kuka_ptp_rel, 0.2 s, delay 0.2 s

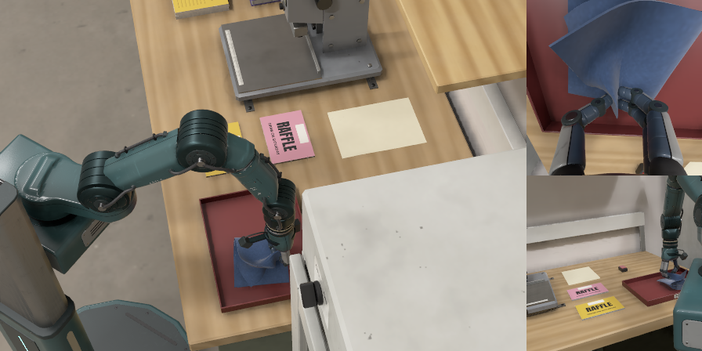R joints 74 -16 50 103 4 28 -117, 281 -414 900, 2 3 -100, 57 82 4, 2, tips 0 -7 119, 10 10 120, -10 8 121. Torso joints 768. Camera -536 -986 2556, 48 35 -81, 55 -84 -4

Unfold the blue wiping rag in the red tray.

PTP_REL {A1 -0.59, A2 0.39, A3 -2.03, A4 1.55, A5 -2.63, A6 -0.22, A7 3.35}
GRIP(0.5)
SET_thumb({thumb_x 0.0, thumb_y 1.0, thumb_z 0.3})
